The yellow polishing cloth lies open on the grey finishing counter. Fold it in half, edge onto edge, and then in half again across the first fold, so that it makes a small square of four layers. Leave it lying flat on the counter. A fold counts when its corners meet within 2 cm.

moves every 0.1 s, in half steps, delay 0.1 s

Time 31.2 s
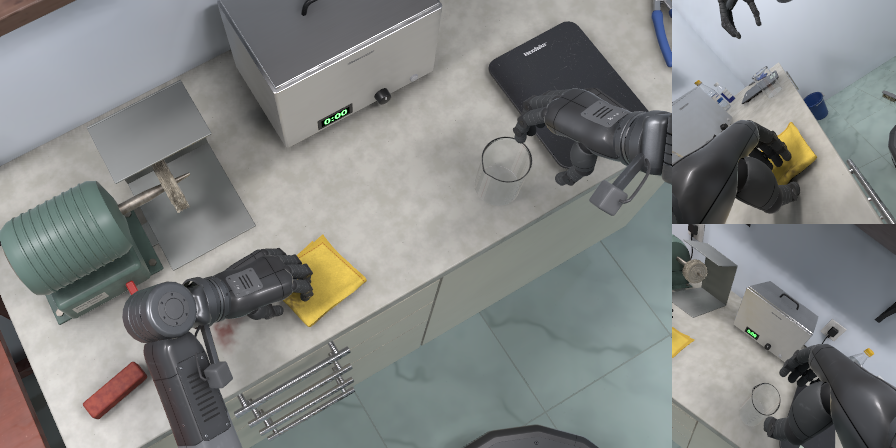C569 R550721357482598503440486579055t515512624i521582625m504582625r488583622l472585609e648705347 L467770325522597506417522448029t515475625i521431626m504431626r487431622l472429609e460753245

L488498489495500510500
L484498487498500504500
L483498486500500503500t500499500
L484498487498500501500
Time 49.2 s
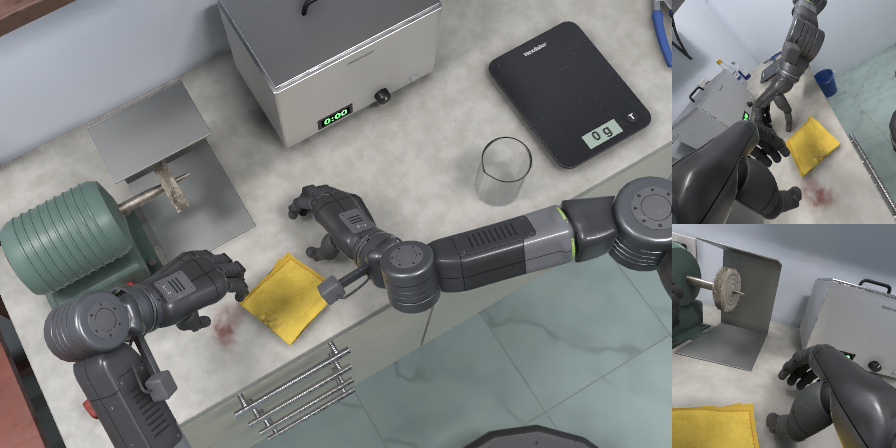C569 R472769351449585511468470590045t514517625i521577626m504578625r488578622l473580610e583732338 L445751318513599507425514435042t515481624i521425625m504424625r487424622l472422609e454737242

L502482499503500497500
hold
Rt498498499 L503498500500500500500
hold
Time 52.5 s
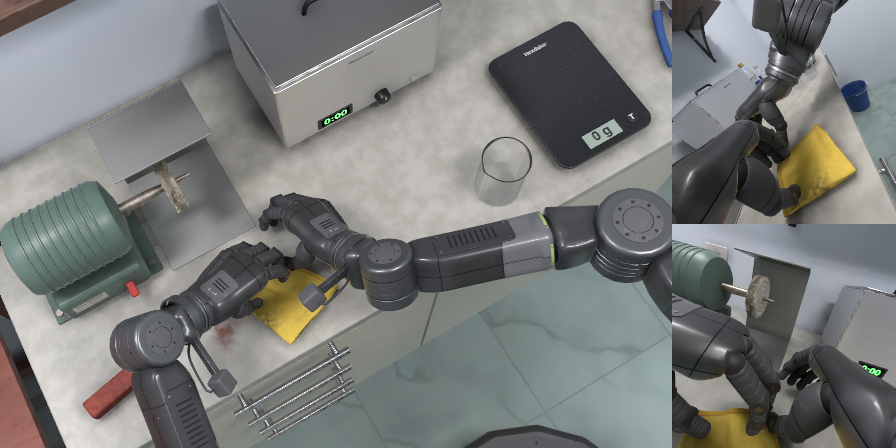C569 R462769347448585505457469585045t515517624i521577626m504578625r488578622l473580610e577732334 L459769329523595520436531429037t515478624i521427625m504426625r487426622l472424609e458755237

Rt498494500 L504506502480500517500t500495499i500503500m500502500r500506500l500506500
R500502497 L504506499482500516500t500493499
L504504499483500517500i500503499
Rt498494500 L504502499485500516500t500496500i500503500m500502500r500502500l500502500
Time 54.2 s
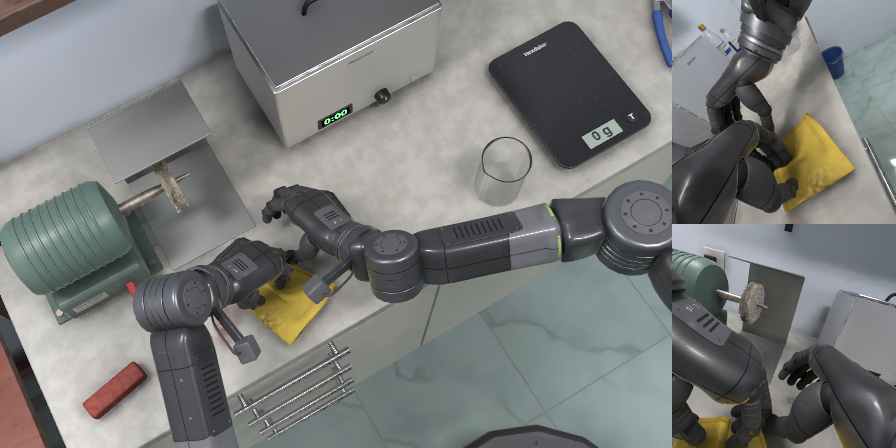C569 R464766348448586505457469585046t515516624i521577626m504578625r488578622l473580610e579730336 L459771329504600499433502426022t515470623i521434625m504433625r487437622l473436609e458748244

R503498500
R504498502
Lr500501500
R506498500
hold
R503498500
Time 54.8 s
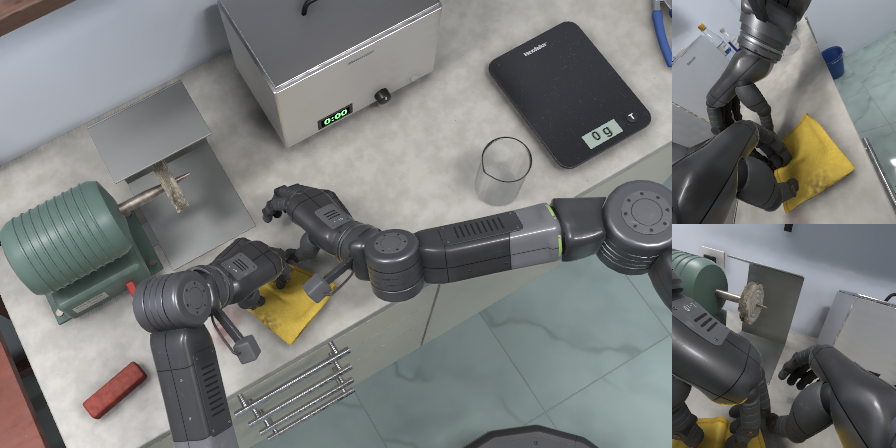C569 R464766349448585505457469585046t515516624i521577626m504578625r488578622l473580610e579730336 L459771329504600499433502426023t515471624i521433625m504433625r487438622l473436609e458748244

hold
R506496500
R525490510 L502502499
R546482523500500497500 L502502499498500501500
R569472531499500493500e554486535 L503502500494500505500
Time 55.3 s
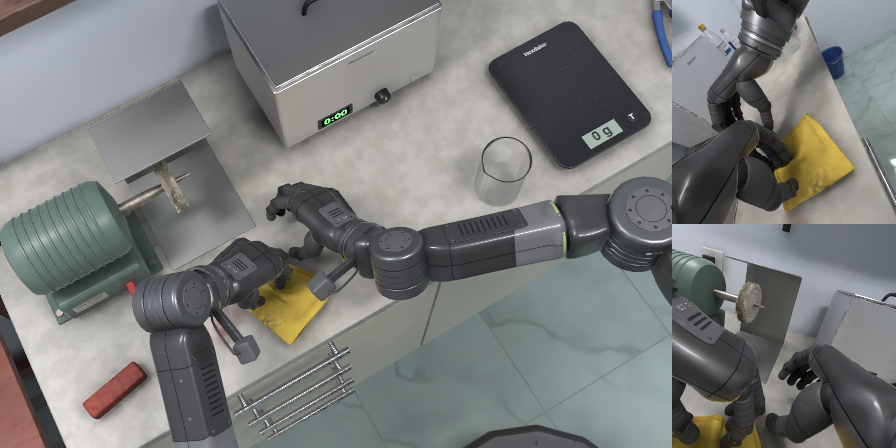C569 R467765350448586505457469585046t515516624i521577626m504578625r488578622l473580610e581730337 L459771329504600499433502426022t515471624i521433625m504433625r487438622l473436609e458748244

R579466530500500487500 L504500502489500509500
R582460527498500483500 L504498502483500514500
R578458523499498477500 L505498503477500520500
R563464515497498479500 L507496502473500523500e509464538
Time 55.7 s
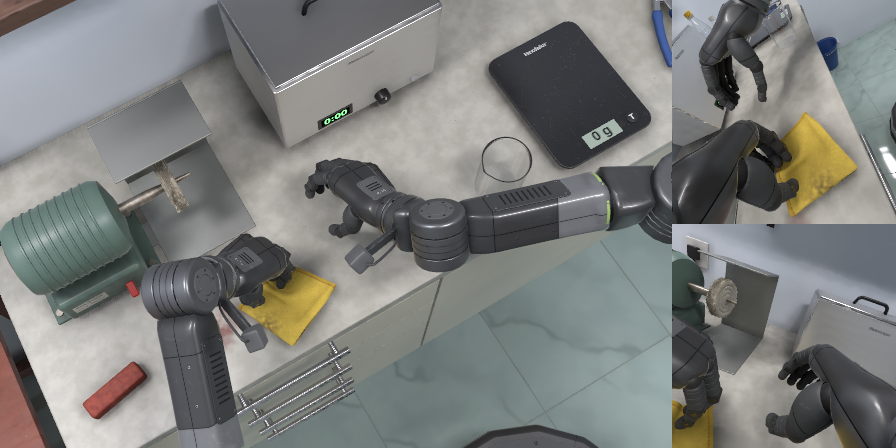C569 R482759356456590504454474585046t515516624i521577626m504578625r488578622l473580610e592725344 L459770329497600491433491426023t515471624i521433625m504433624r487438622l473436609e458746246

R546472508498498483500 L507496502473500523500
R527484503499500490500 L505496503476500524500t500504500i500498501m500497501r500493500l500493500
L507496505477500522500i500497501
L505498503483500517500m500496501r500494500l500494500
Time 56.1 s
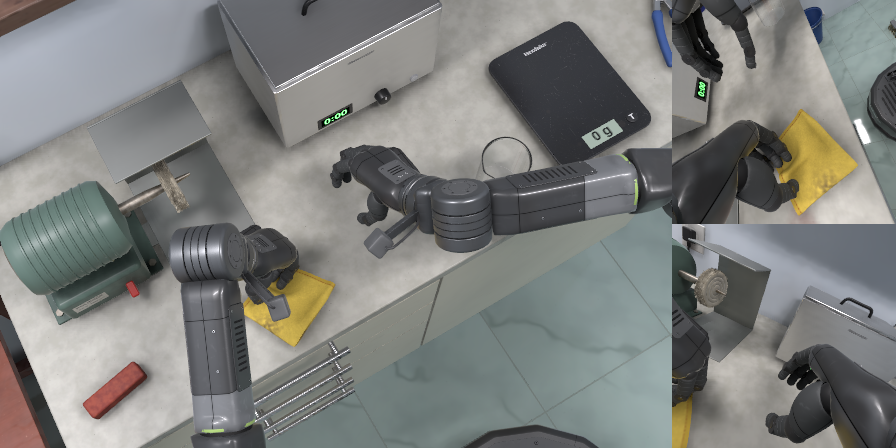C569 R490754358466594504451479585046t515516624i521577626m504578625r488578622l473580610e598719346 L459769329481595474436468430025t515473624i521433625m504433624r487435622l473432609e460739254

L504500502488500510500i500497500
Li500497500
Li500497500m500496502
Li500497500
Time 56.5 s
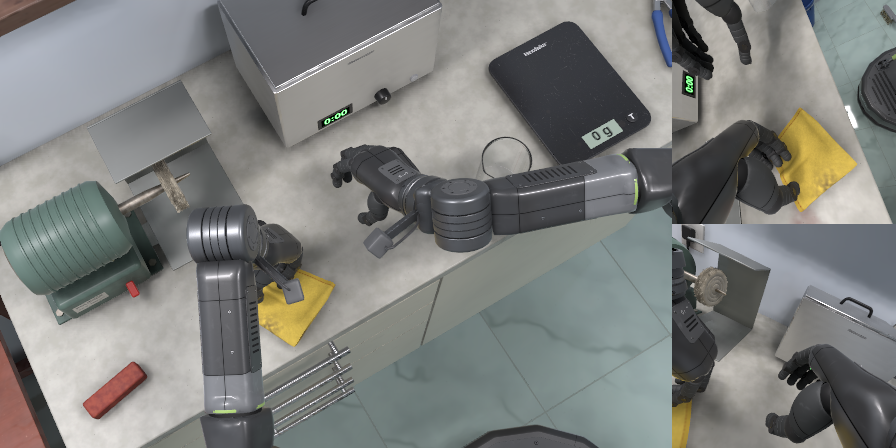C569 R490754358466594504451479585046t515516624i521577626m504578625r488578622l473580610e598718346 L459769330475591468439459432028t515475624i521431625m504432625r487431622l472429609e462737258

Lm500496502
Li500497501
L500502497505500496500
L499504496515500487500m500496502
L498506494523500478500m500496501
L496508493526500475500m500495501
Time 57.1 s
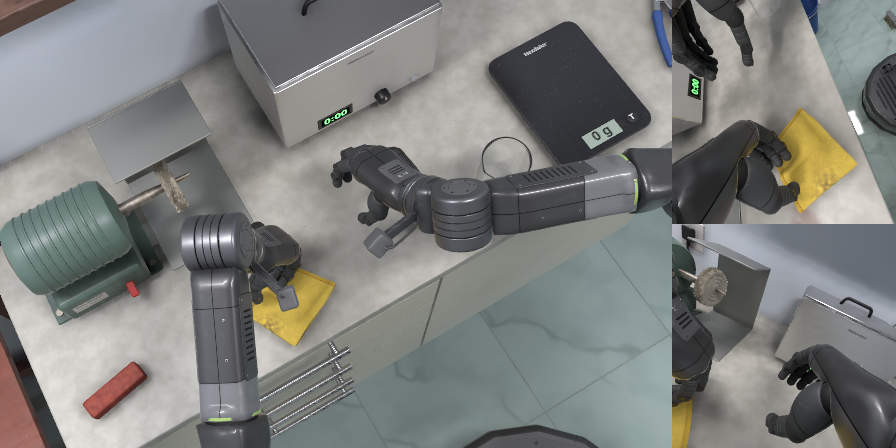C569 R490754358466594504451479585046t515516624i521577626m504578625r488578622l473580610e598718346 L459769330480594473437467430028t515475624i521431625m504432625r487431622l472429609e461738256

L496508493524500476500
L496506493524500479500i500498500
L498506494521500482500m499495502
L499506496517500486500
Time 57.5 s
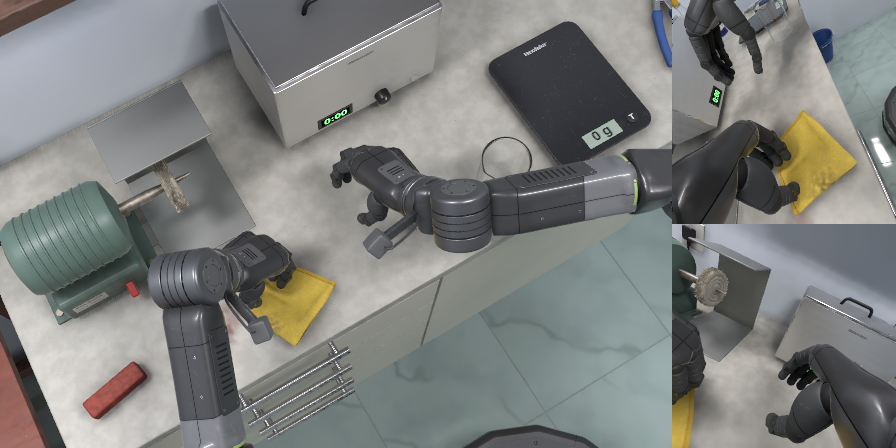C569 R490754358466594504451479585046t515516624i521577626m504578625r488578622l473580610e598719346 L459770329495599490433489426029t515475624i521431625m504431625r487431622l472429609e458743248

L500506497509500489500t500503500i500496500m499493502r500497500l500497500
L499504496505500493500i500496500m500492502
L499504496t500505500i500493500m500489502r500495500l500495500
L500504494i500496500m500489502l500497500
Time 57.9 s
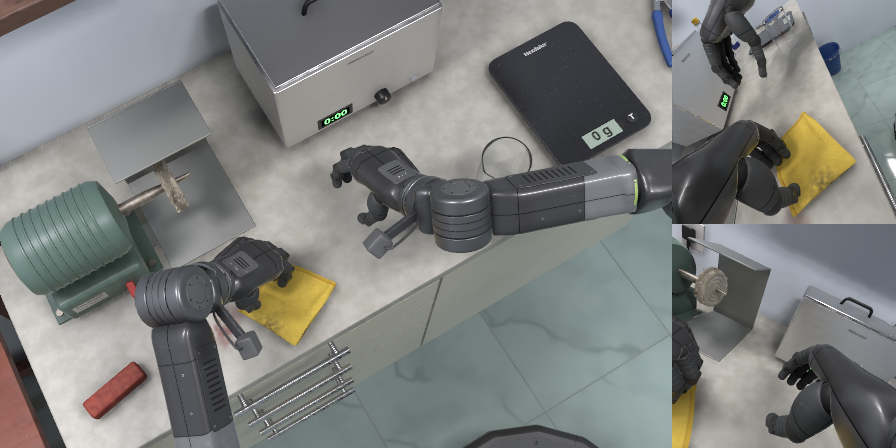C569 R490754358466594504451479585046t515516624i521577626m504578625r488578622l473580610e598719346 L458771328501600496433498426034t515477624i521427625m504429625r487428622l472426609e458746245

L500504494500500500500t500505500i500497500m500488501r500495500l500496500
L498504494t500505500i500499500m500489501
L498504494502500499500t500508500i500497500m500487501r500496500l500495500
L498502494t500509500
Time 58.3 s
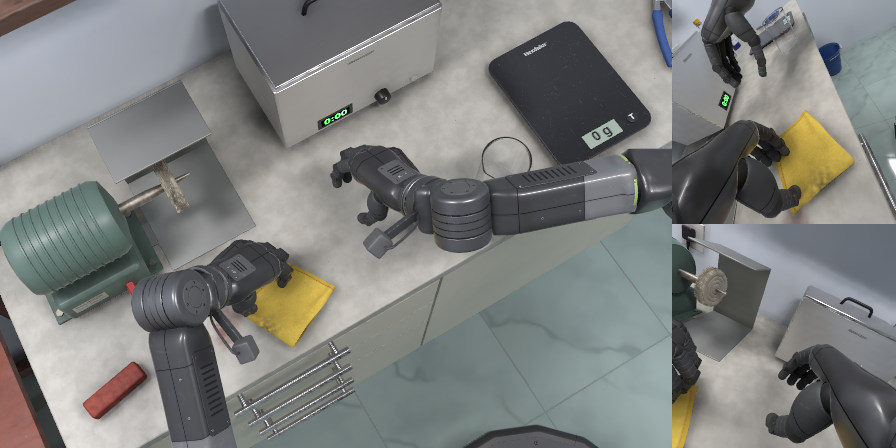C569 R490754358466594504451479585046t515516624i521577626m504578625r488578622l473580610e598719346 L458771328502600497433499426042t515480624i521424625m504423625r487423622l472422609e457747243

L500502494t500510500i500497500m500488501r500497500l500496500
L500502494t500508500i500498500
Lt500501500
L502502499502500499500t500497500i500501500r500501500l500501500
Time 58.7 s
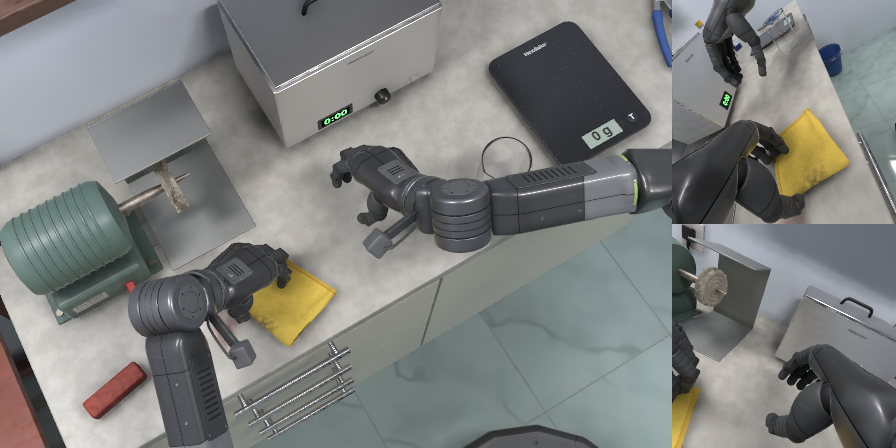C569 R490754358466594504451479585046t515516624i521577626m504578625r488578622l473580610e598719346 L457771327502600498433500426058t515490624i521420625m504414625r487420622l472417609e457747242

L502502499t500491500i500503500m500501501r500503500l500504500
Lt500498500i500499500r500499500l500500499
Li500499500m500505500l500498500
L502502499499500498500
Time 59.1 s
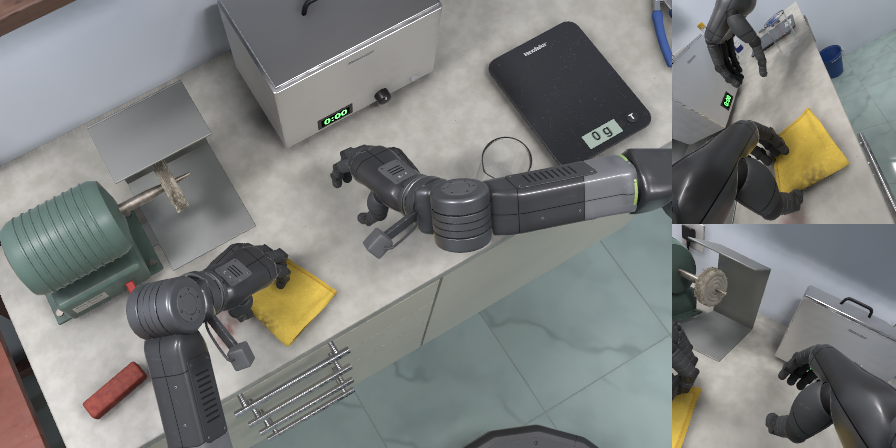C569 R490754358466594504451479585046t515516624i521577626m504578625r488578622l473580610e598719346 L457771327503600499433501426052t515485624i521421625m504414625r487421622l472419609e457747242

Lt500499500i500501500m499500500r500501500l500501500
Lt500494500i500503500m500500501r500503500l500504500
L503502497497500503500t500492500i500504500
L506498500489500512500i500504500m500501501r500503500l500502500
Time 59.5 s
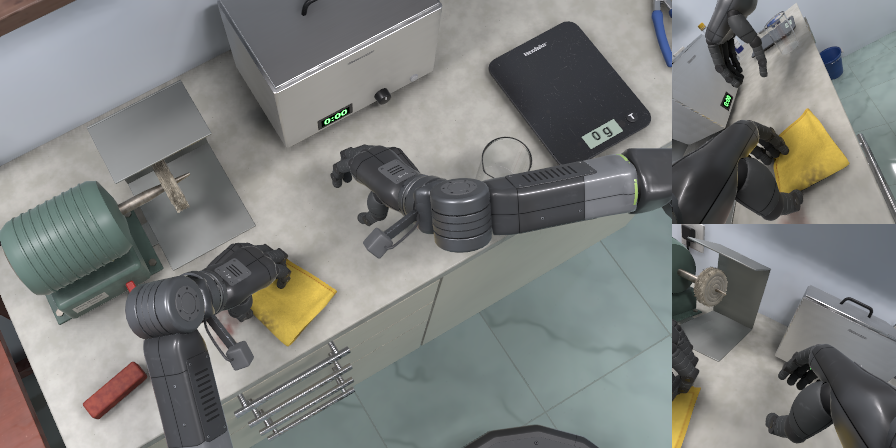C569 R490754358466594504451479585046t515516624i521577626m504578625r488578622l473580610e598719346 L457771327504600499433502426049t515483624i521422625m504416625r487421622l472420609e457747242

L507494502479500521500m500502500r500503500l500503500
L507494505471500525500i500502500m500503500r500504500l500503500
L507494505471500525500t500498500i500502500m500504500l500503500
L507496505476500521500t500497500i500503500
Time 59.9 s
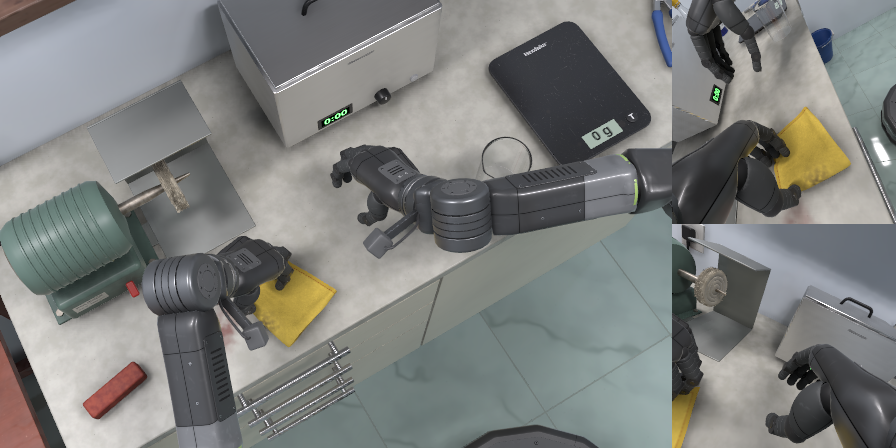C569 R490754358466594504451479585046t515516624i521577626m504578625r488578622l473580610e598718346 L457769327491599485434483427042t515479624i521425625m504418624r487425622l472423609e458744247

L507498505483500514500t500496500m500502501r500502500l501502500
R502496499 L508500503491500508500t500495499i500503499m500502500r500503500l501503500
L507502502497500503500t500504500i500499500m500503501r500499500l500499500
L504504499505500496500m500504501l500498500
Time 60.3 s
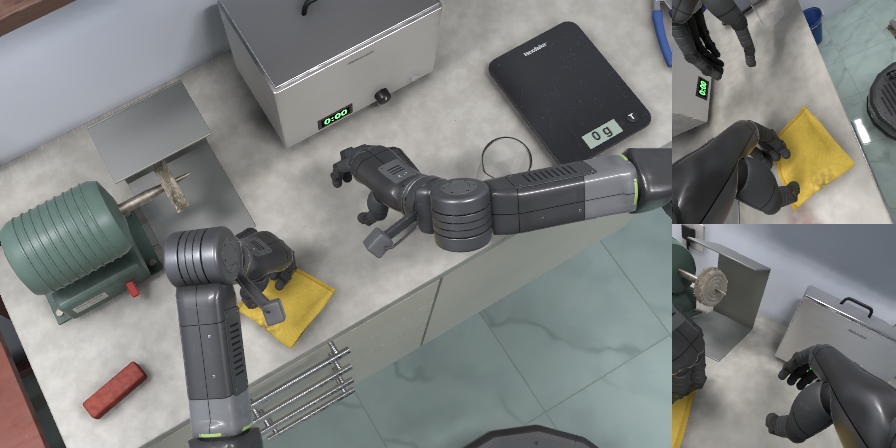C569 R490754358466594504451479585046t515516624i521577626m504578625r488578622l473580610e598718346 L458769328483596476436471429033t515474624i521429625m504423624r487428622l473426609e459740253

L502506499512500490500
L499506496518500484500m500502501
L496506493518500482500t500503500i500496500m500498501r500498500l500498500
L496506493518500482500m500497501
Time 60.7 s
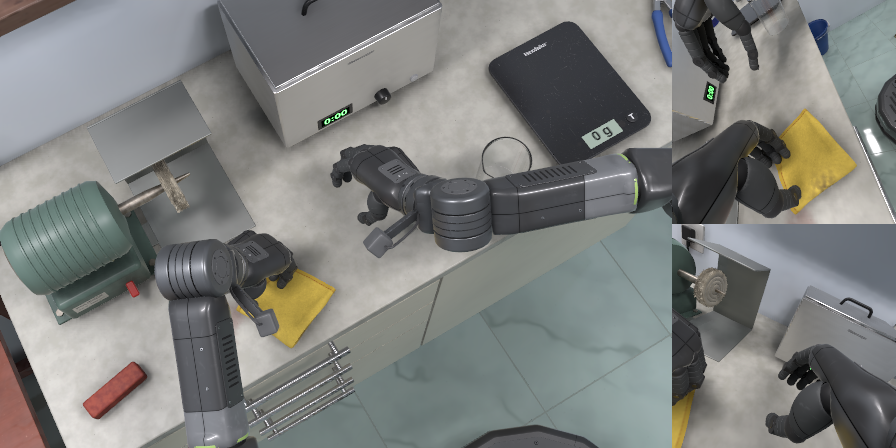C569 R490754358466594504451479585046t515516624i521577626m504578625r488578622l473580610e598718346 L458770328490598485434482427037t515480624i521428625m504427625r487426622l473424609e459742250

L496506493517500483500i500495500m500496501
L498506494517500486500e494516471
L498506494514500488500m500496502
L499504496509500492500i500499501
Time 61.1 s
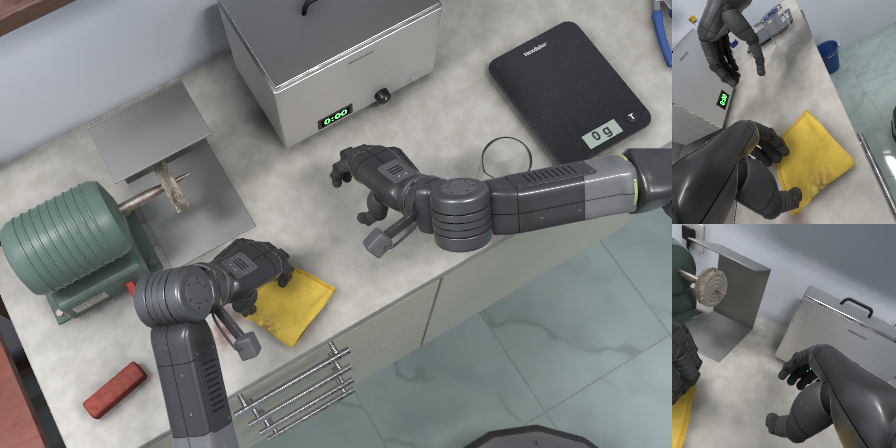C569 R490754358466594504451479585046t515516624i521577626m504578625r488578622l473580610e598718346 L458771328501600496433498426042t515482624i521423625m504426625r487424622l472422609e457746244

Li500500501
Li500502500
Lm499496501
hold
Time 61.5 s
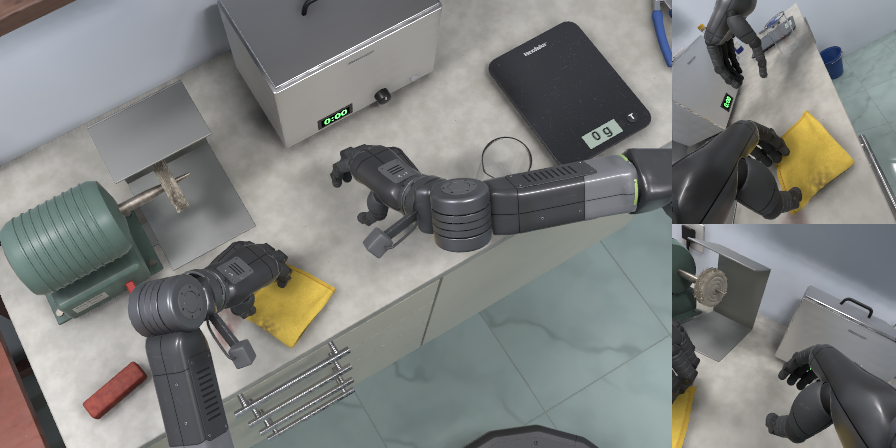C569 R490754358466594504451479585046t515516624i521577626m504578625r488578622l473580610e598718346 L458771328504600499433502426042t515482624i521424626m504425625r487424622l472422609e457747242

Lt500501501
Lm500496501
L502494499
L500476497
L496448493
L490422485m500501500
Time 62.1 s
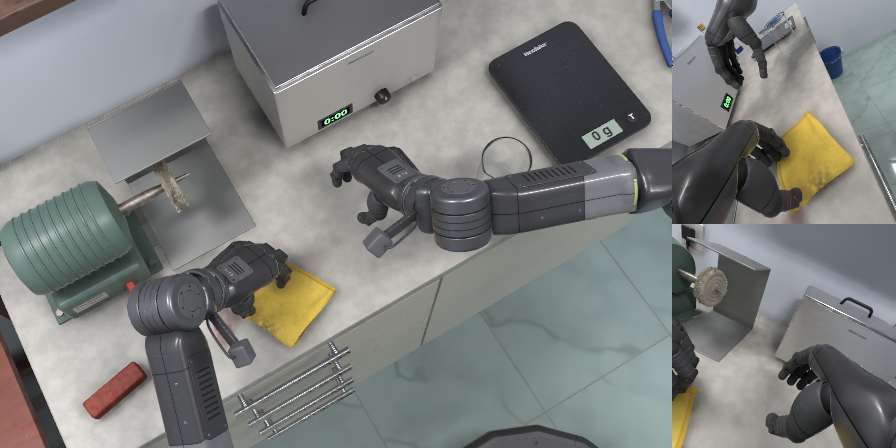C569 R490754358466594504451479585046t515516624i521577626m504578625r488578622l473580610e598718346 L457770327503600499433501426044t515482625i521424625m504422626r487424622l472422609e457746243

R503496497500500500500 L481412472503500497500t500502499i500498500m500500499r500498500l500498500
L470414459506500495500m500501499
L463420450511500491500t500504499i500495500m500497499r500495500l500495500
L457428444512500490500t500503500
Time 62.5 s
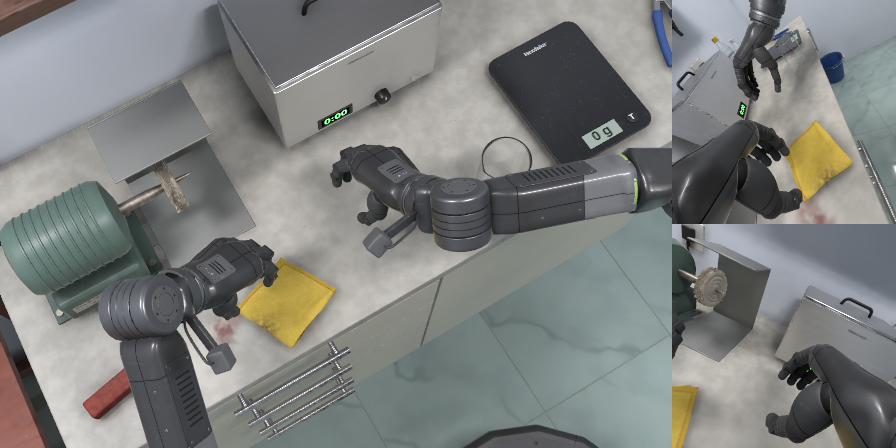C569 R490754358466594503451479585046t515516624i521577626m504578625r488578622l473580610e598718346 L454754323505600501433504426046t515484624i521423625m504422625r487423622l472420609e454740241

L464440449511500488500t500504500i500496500m500496500r500496500l500496500
L473452460509500489500
L485468473508500493500
hold
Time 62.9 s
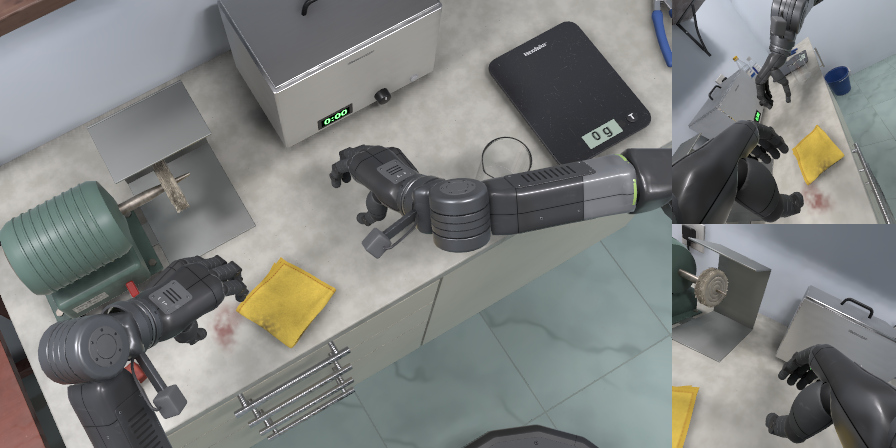C569 R490754358466594504451479585046t515516624i521577626m504578625r488578622l473580610e598718346 L446742313513599509434515427055t515488624i521418625m504418625r487418622l472415609e452737235

L502494496502500499500
hold
L503498500
hold
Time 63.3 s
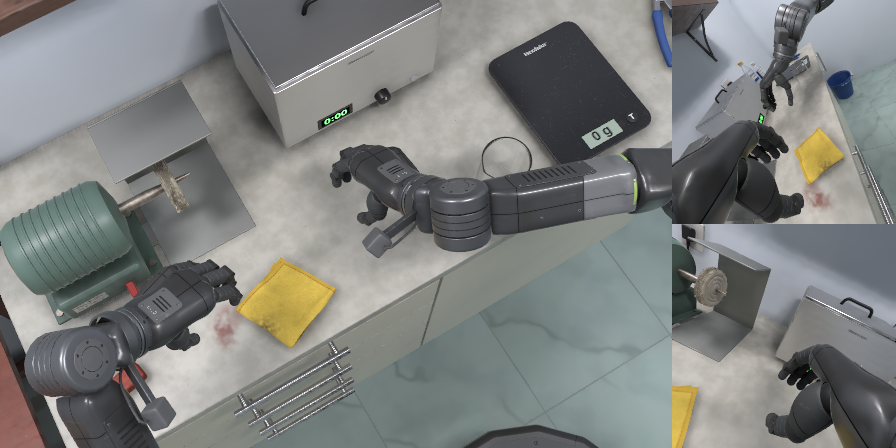C569 R490754358466594503451479585046t515516624i521577626m504578625r488578622l473580610e598718346 L445740312514598511434518427056t515489624i521418625m504418625r487418622l472415609e451736234

hold
hold
hold
hold
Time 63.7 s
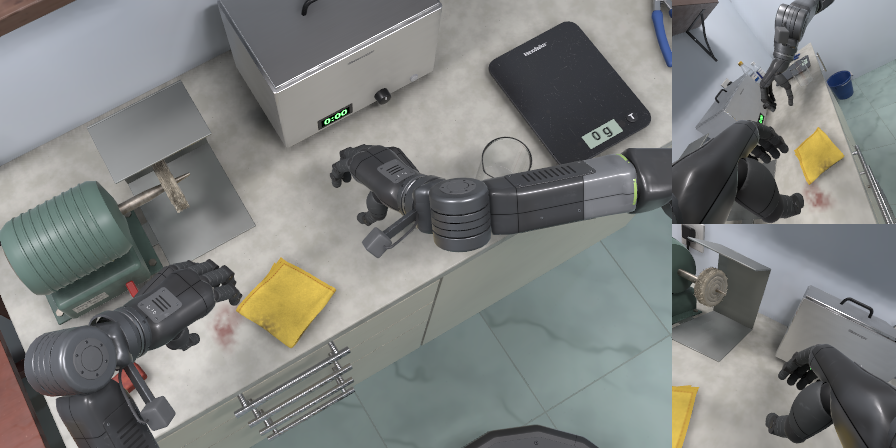C569 R490754358466594503451479585046t515516624i521577626m504578625r488578622l473580610e598718346 L445740312514598511434518427056t515489624i521418625m504418625r487418622l472415609e451736234

hold
hold
hold
hold
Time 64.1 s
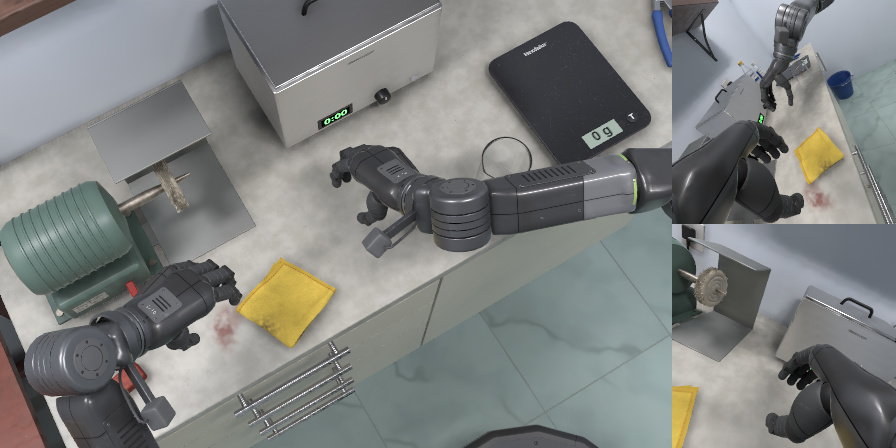C569 R490754358466594503451479585046t515516624i521577626m504578625r488578622l473580610e598718346 L445740312514598511434517427056t515489624i521418625m504418625r487418622l472415609e451736234

done
